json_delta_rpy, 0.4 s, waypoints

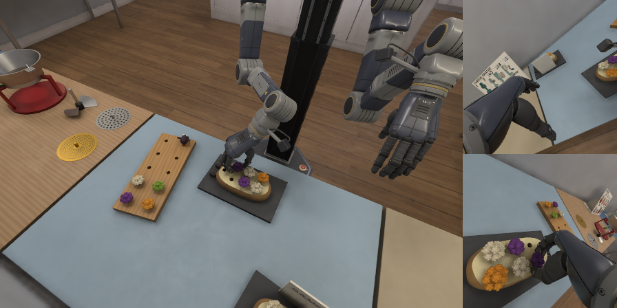R 528 -32 68, 0 0 -100, 70 -71 0, 31, tips 15 23 124, 24 69 125, 6 69 125, -10 42 56, -22 42 51. L 470 296 269, 0 0 -100, -100 0 0, 96, tips 15 12 123, 21 -106 124, 4 -106 125, -13 -107 122, -28 -104 102. Base. Camera 926 132 663, -57 -27 -78, -45 89 2

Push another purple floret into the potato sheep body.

{"right": {"position": {"x": -0.5, "y": 0.1, "z": 0.4}, "rotation": {"roll": 0.0, "pitch": 0.1, "yaw": 0.0}, "grip": 0.40, "thumb": {"thumb_x": -0.1, "thumb_y": -4.2, "thumb_z": 0.4}, "index": {"index_x": 0.2, "index_y": 3.9, "index_z": 0.3}, "middle": {"middle_x": 0.1, "middle_y": 3.8, "middle_z": 0.4}, "ring": {"ring_x": 0.5, "ring_y": -1.2, "ring_z": 1.0}, "little": {"little_x": 1.0, "little_y": -1.8, "little_z": 1.4}}, "left": {"position": {"x": 0.6, "y": -0.2, "z": -0.8}}, "base": {"forward": 0.4, "left": 0.0, "turn_left": 0.0}}
